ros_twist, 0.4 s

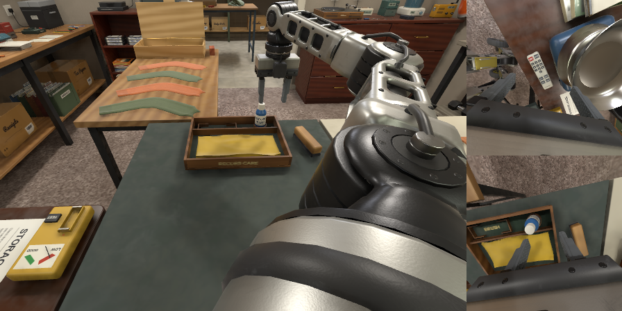R 307 -672 124, 0 -1 -100, -81 -59 0, 59. L 327 234 192, 14 -1 -99, 99 0 14, 110. Base. Head -59 39. Camera 84 -73 411, 40 -67 -63, -86 -52 0

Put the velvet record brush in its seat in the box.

right_twist: {linear: {x: -0.126, y: 0.002, z: 0.000}, angular: {x: 0.01, y: 0.00, z: 0.16}}
right_gripper: {position: 0.059}
left_twist: {linear: {x: 0.000, y: 0.000, z: 0.000}, angular: {x: 0.00, y: 0.00, z: 0.00}}
left_gripper: {position: 0.110}
cmd_vel: {linear: {x: 0.000, y: 0.000}, angular: {z: 0.000}}
head: {pan: 0.00, tilt: 0.00}
